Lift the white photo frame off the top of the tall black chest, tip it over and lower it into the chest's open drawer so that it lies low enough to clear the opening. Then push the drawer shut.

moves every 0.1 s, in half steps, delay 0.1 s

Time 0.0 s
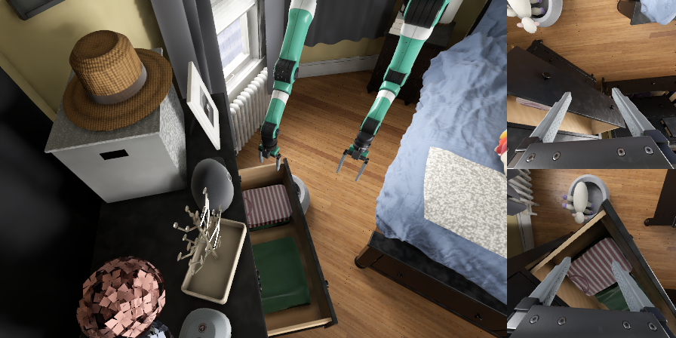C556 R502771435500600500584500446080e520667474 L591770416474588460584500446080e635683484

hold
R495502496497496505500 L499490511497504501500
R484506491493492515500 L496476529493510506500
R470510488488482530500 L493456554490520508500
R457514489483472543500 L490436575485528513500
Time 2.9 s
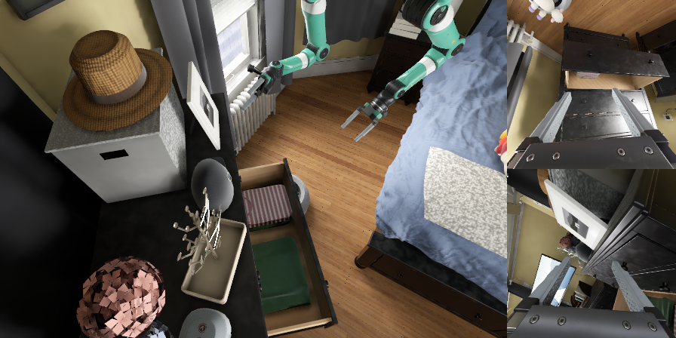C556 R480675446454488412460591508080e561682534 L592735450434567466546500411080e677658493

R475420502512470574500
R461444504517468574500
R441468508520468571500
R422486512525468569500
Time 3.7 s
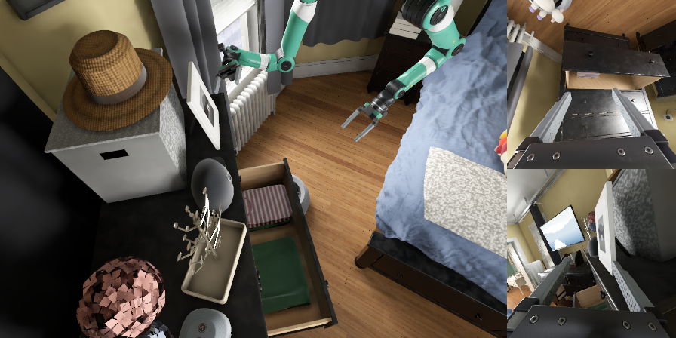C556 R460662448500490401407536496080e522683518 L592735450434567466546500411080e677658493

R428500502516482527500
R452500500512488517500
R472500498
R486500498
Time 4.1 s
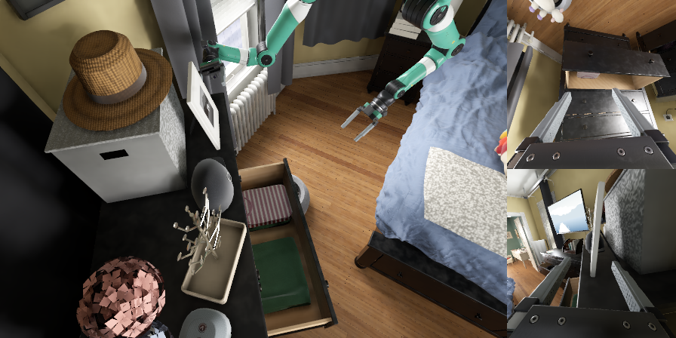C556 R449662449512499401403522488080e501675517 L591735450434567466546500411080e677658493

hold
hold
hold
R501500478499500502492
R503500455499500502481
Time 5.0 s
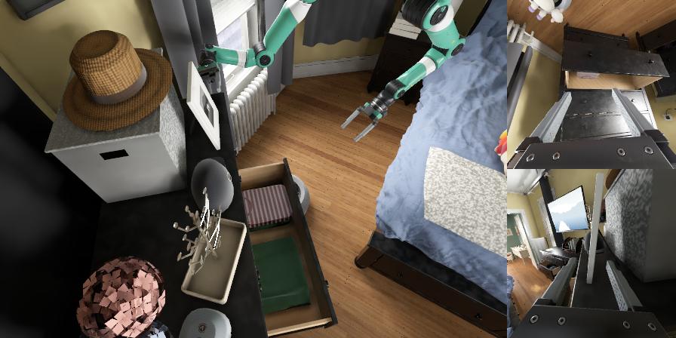C556 R448662439512500401403520488052e498673513 L592735450434567466546500411080e677658493

R508502411
R508502420500502500497
R506500439500502500500
R504500458
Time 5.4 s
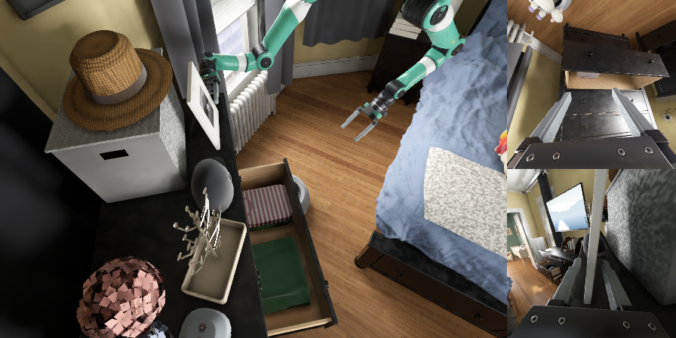C556 R450662425513500401403520488040e497671506 L592735450434567465546500411080e677658494

hold
hold
hold
R501500498500500500460
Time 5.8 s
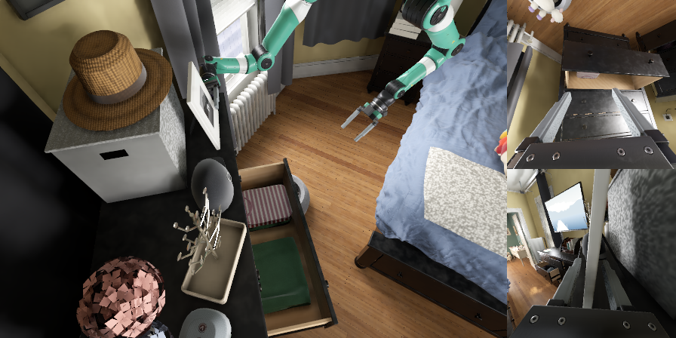C556 R450662420512500401403520488040e497670504 L592735450434567466546500411080e677658493

hold
R500500500
hold
hold
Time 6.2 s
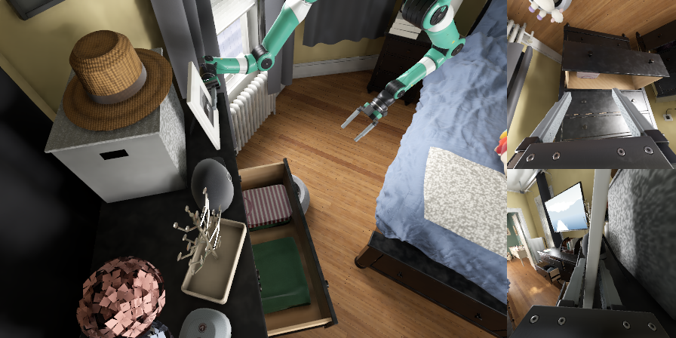C556 R450662420512500401403520488016e497670504 L592735450434567466546500411080e677658493

hold
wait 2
R508476502
R524454500502500496500
R562442500505500489500
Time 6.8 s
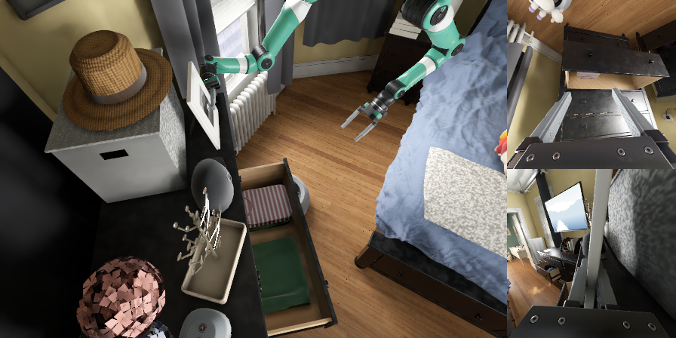C556 R451661420512501401403521489014e497670504 L592735450434567466546500411080e677658493

R598446497507498479500
R629462498508498473500
R645472496511496467500
R651484497512496464500
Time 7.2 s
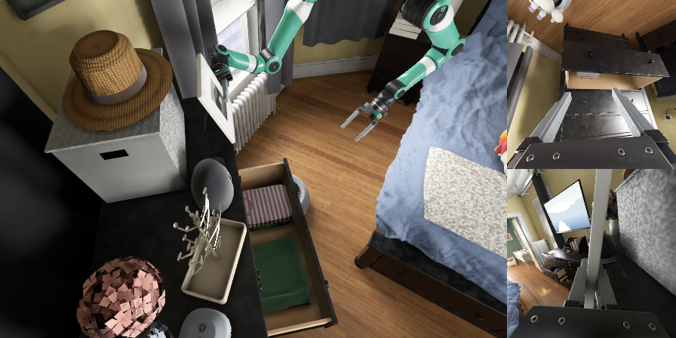C556 R466654419512505401406532490014e505675505 L592735450434567466546500411080e677658493

R653494498513496462500
R649508501515496458500
R646518503516496457500
R635530507517496453500
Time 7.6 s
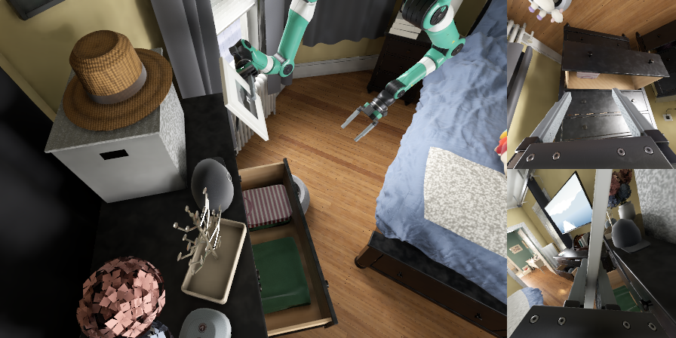C556 R490653419514511402415552493014e518681507 L592735450434567466546500411080e677658493

R626540508517496453500
R619546509518496451500
R617550510518496451500
R614550511518496451500
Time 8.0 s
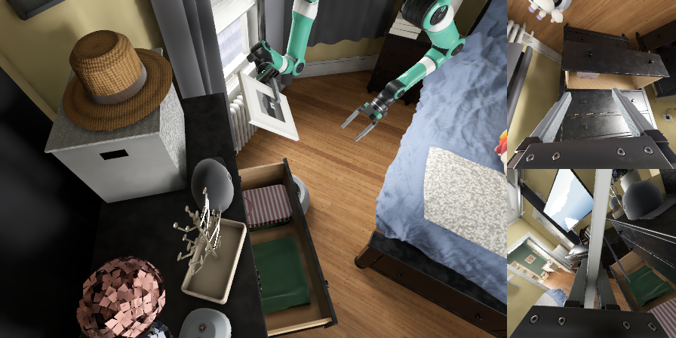C556 R508659420519516403429571498014e531685512 L592735450434567466546500411080e677658493

R614550511517496453500
R611550512519496454500
R614550511519496454500
R613550513519496454500
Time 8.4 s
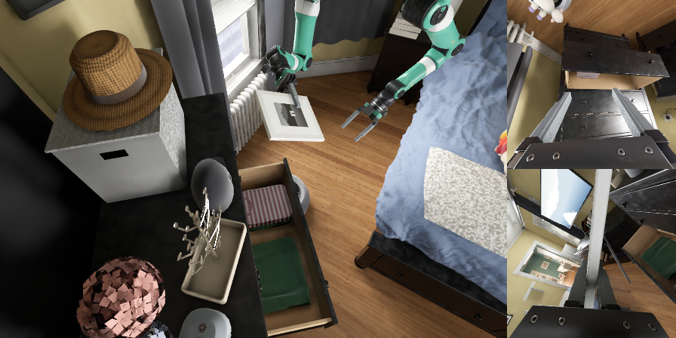C556 R528668421526521406454588507014e541686521 L592735450434567466546500411080e677658493

R614550511519496454500
R613550513520496452500
R614548511520496452500
R614548511518496451500
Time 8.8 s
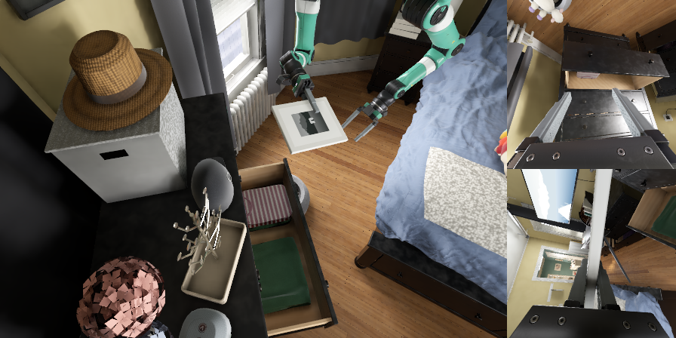C556 R546676423533524409478596517014e545685531 L592735450434567466546500411080e677658493

R614548511517496453500
R610546511518496456500
R601542511517496459500
R580532508512498468500
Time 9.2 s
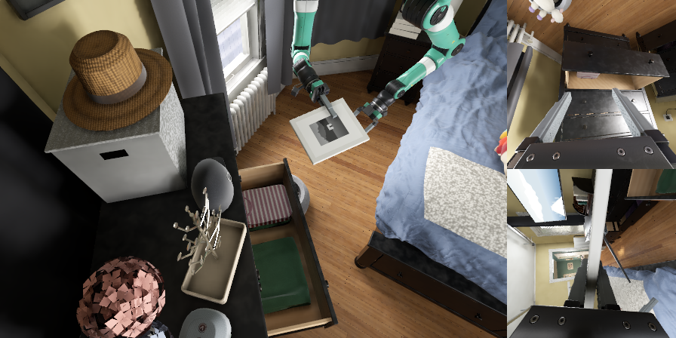C556 R564684425541524412503596528014e542684538 L592735450434567466546500411080e677658493

R557522506508498477500
R536514503505498485500
R523508502502498490500
R515504500503500495500
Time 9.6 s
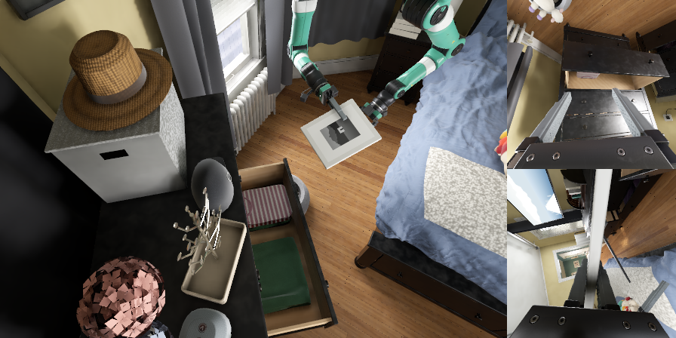C556 R573688426545523414516593533014e538684539 L592735450434567466546500411080e677658493

hold
R503500499498500499500
hold
hold
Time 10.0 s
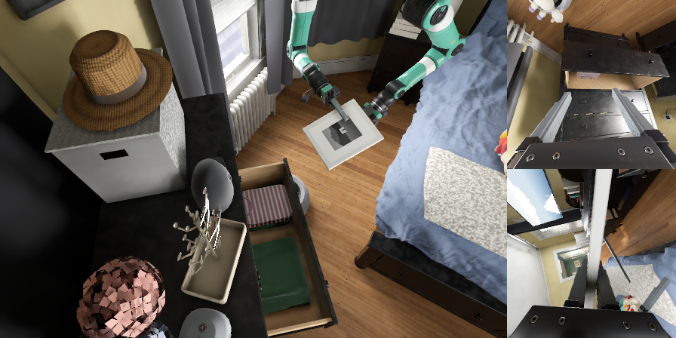C556 R575689426545523414517592534014e538684539 L592735450434567466546500411080e677658493

hold
hold
B502501499
B507504497
B514509494
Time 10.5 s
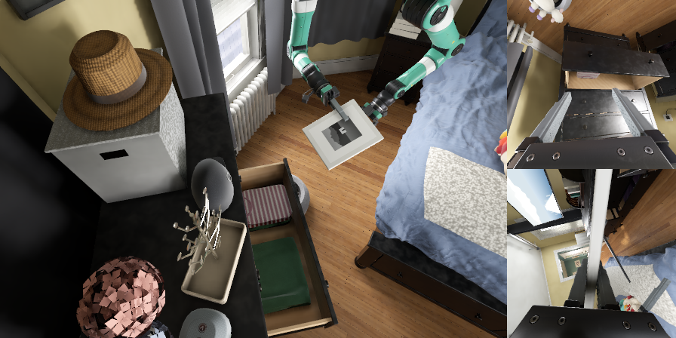C556 R574689425545523414517593534014e538684538 L591735450434567466546500411080e677658493

B522514491
B529518488
B536521486
B542525483
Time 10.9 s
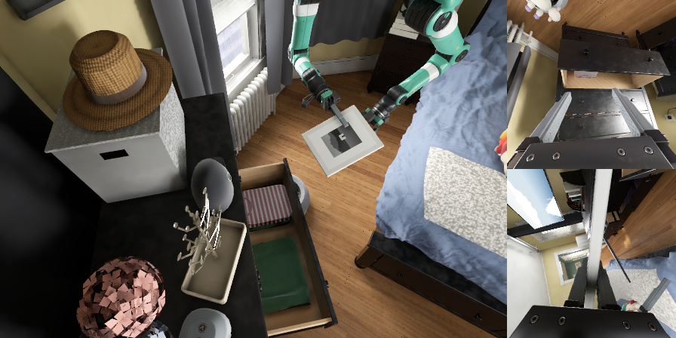C556 R573689416543523413518593533014e539684530 L590735439433567467544500410080e677658481

B547529481
B552531479
B556533477
B559535476
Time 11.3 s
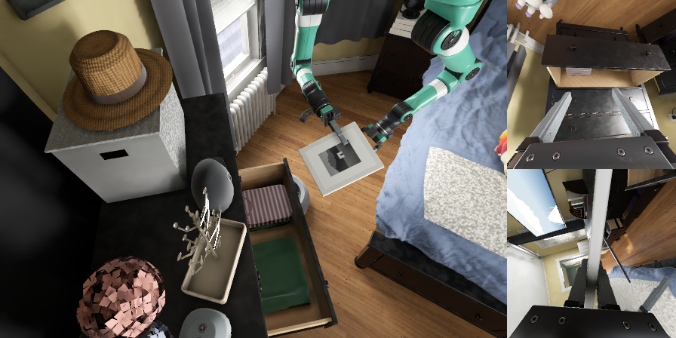C556 R568689394538523410520593532014e540684509 L587735416431567471539500408080e675658453

B561536475
B562537475
R500498500 B562536475
B561536475
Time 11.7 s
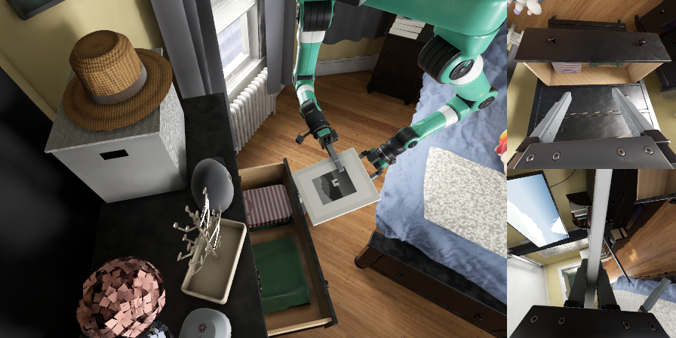C556 R559689365531523408522593530014e540684482 L579735386429567476532500405080e671658417

B559535476
B556533477
B552531479
B547528480
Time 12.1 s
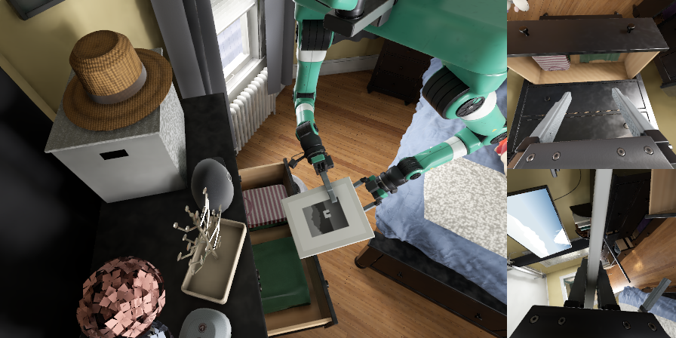C556 R548689338525523406524593529014e538684456 L570735357428567481526500403080e663658381

B542525482
B536522485
B529518488
B522514491
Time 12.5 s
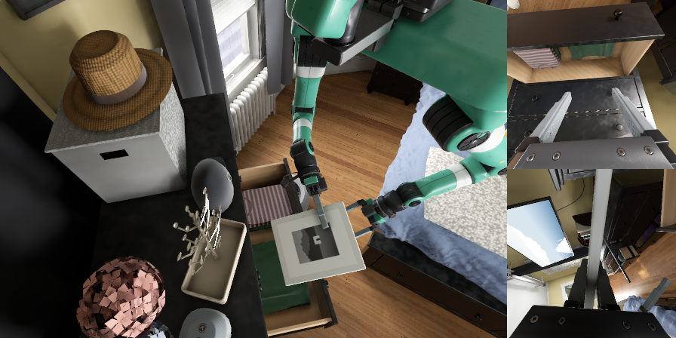C556 R539689318520523405526593527014e535684437 L562735337427567485520500402080e657658356

B515509494
B507504497
hold
hold
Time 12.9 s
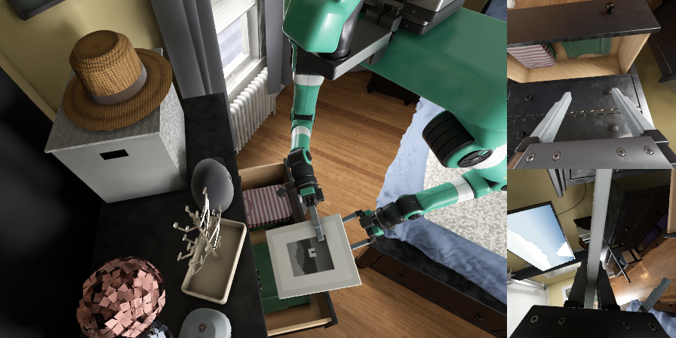C556 R536689311518523404526593527014e534684430 L559735329427567487518500402080e654658346

hold
hold
R500500500
R500504500 L500506500
R500514500e500514500 L500514500e500514500
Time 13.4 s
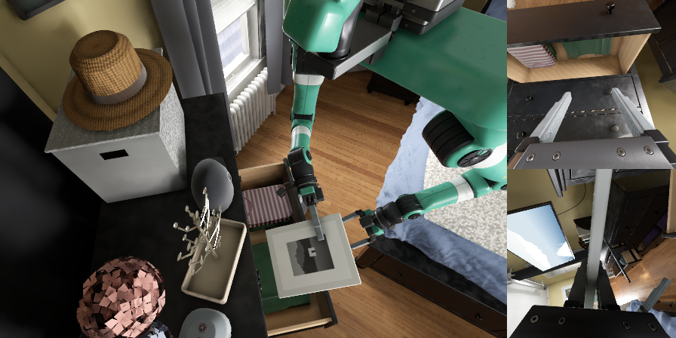C556 R536689312518523404526593527014e534684430 L559735330427567487518500402080e654658346

R500524500e500526500 L500524500e500526500
R500534500e500540500 L500536500e502538501
R500544500e500548500 L500546500e500548500
R500554500e500554500 L500556500e498556499
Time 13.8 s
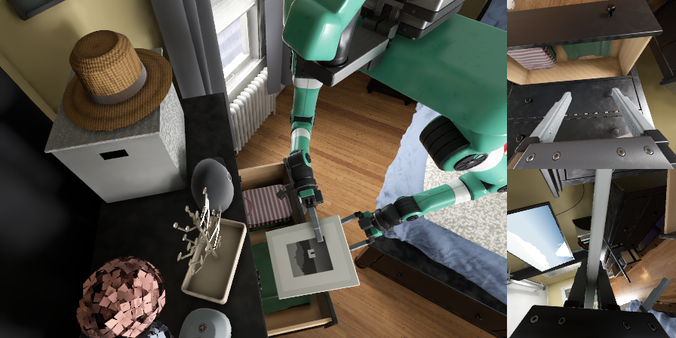C556 R536693312518523404526593527014e534687430 L559739330427567487518500402080e654661346

R500564500e500556500 L500566500e496562498
R500568500e499556502 L500568500e496564498
R500564500e500556500 L498564499e496562498
R500558500e500556500 L500560500e498558499
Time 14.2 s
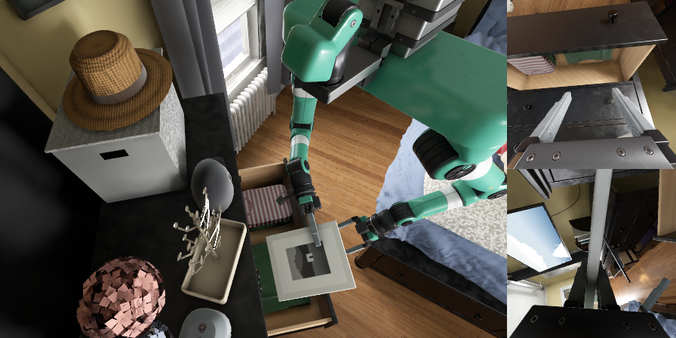C556 R536704312518523404526593527014e534695431 L559749330427567487518500402080e653670346

R500554500e500556500 L500558500e500556500
R500556500e500556500 L500558500e500556500
R500554500e500556500 L500556500e500556500
R500554500e500556500 L500556500e500556500
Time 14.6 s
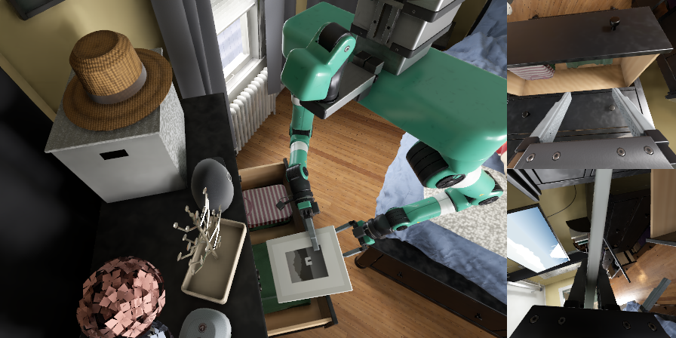C556 R536713312518523404526593527014e534704431 L559759330427567487518500402080e653680346

R500552500e500556500 L500554500e500556500
R500552500e500556500 L500554500e502554501
R500554500e500556500 L500556500e500556500
R500554500e500556500 L500556500e500556500
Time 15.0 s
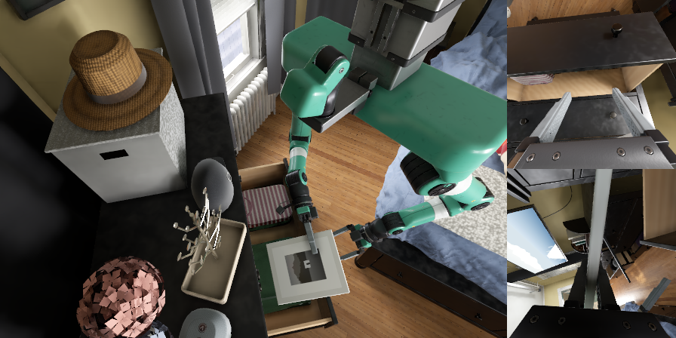C556 R536722312518523404526593527014e534713431 L559767330427567487518500402080e653689346

R500556500e500556500 L500558500e500556500
R500554500e500556500 L500556500e500556500
R500552500e500556500 L500554500e500556500
R500554500e500556500 L500554500e500556500
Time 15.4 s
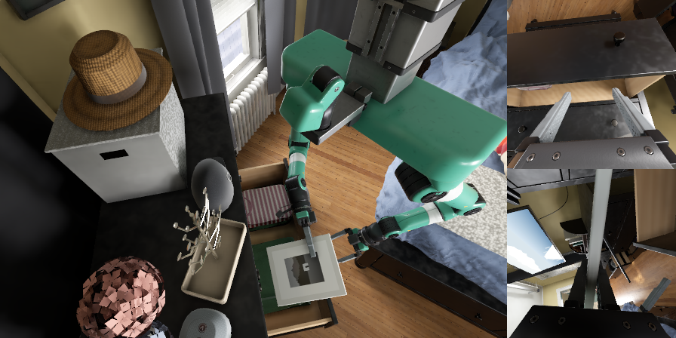C556 R536731312518523404526593527014e534722431 L559776330427567487518500402080e653698346

R500554500e500556500 L500556500e500556500
R498556499e500556500 L500558500e500556500
R500556500e500556500 L500558500e500556500
R500554500e500556500 L500556500e500556500
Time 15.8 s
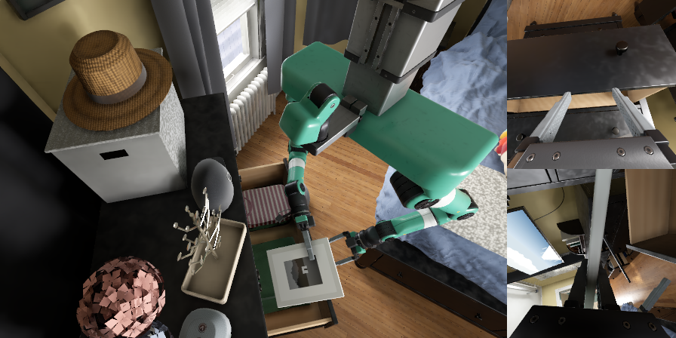C556 R536740312518523404526593527014e534731431 L559785330427567487518500402080e653707346

R501554498e500556500 L500556500e500556500
R500554500e500556500 L500554500e501556498
R500554500e500556500 L500556500e501556498
R500554500e500556500 L500554500e501556498
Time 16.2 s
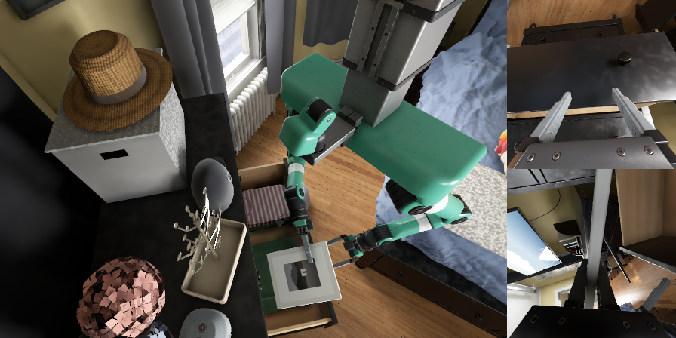C556 R536749312518523404526593527014e534740431 L559794330427567487518500402080e653716346

R500552500e500556500 L500554500e500556500
R500550500e499556497 L500550500e502554501
R500542500e499558497 L500544500e504552500
R500532500e499548497 L500536500e504542500
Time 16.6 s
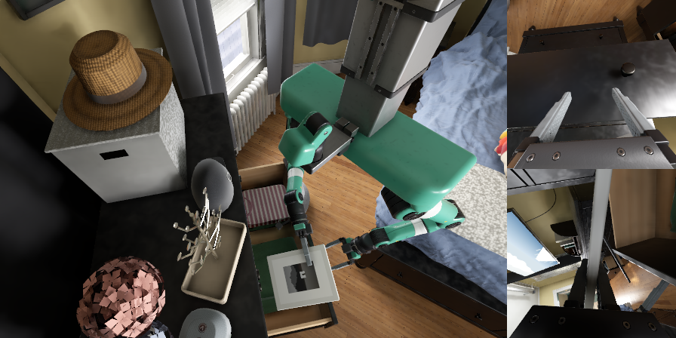C556 R536757312518523404526593527014e534749431 L559803330427567487518500402080e653724346

R501520498e499532497 L500524500e503528499
R501512498
hold
R500502500
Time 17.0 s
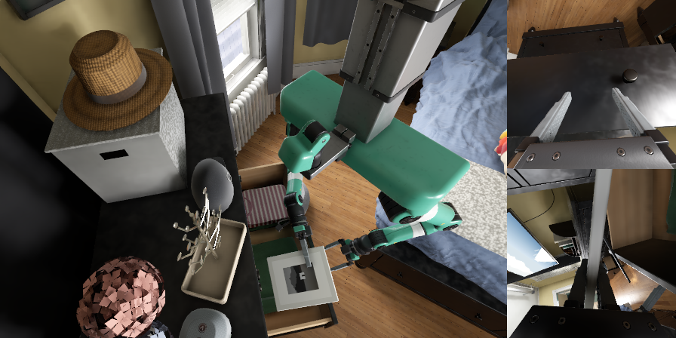C556 R536761311518523404526593527014e534756430 L559806330427567487518500402080e654730346

hold
hold
hold
R479504497
R459510492
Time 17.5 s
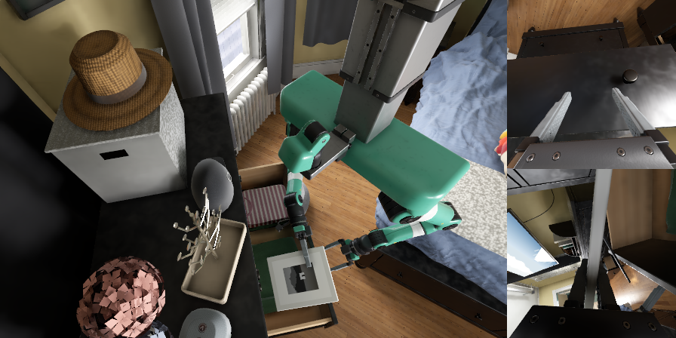C556 R536761312518523404526593527014e534756430 L559807330427567487518500402080e654730347

R431522488
R416534486
R422560488
R441588490
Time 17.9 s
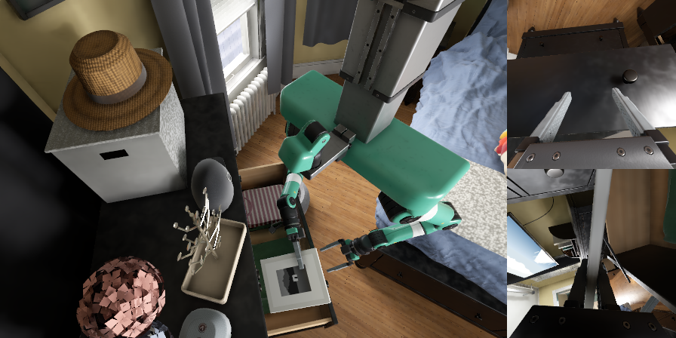C556 R527764310519523404526593527014e536756426 L559807330427567486518500402080e654730347

R465614495
R483628499
R493634501
R497638501
